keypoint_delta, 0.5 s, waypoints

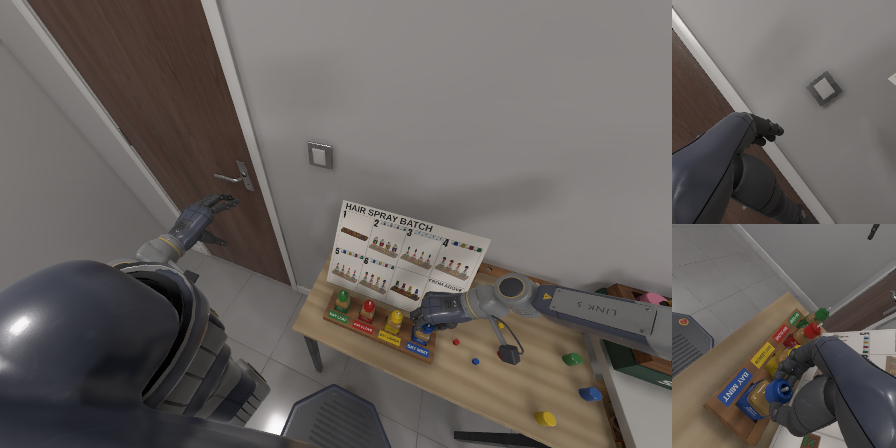R 243 622 197, 0 100 0, -98 0 19, 22, tips 14 29 124, 24 66 125, 6 65 125, -10 40 61, -21 40 54. L -287 439 403, 27 71 66, -27 71 -65, 96, tips 15 12 123, 21 -106 124, 4 -106 125, -13 -107 122, -28 -104 102. Base. Camera 733, 0 74 67, 100 0 0

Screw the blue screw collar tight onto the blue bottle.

R498499503465501483531500519t503519494i498490497m500491496r500501496l500500498 L499500501 B500500500
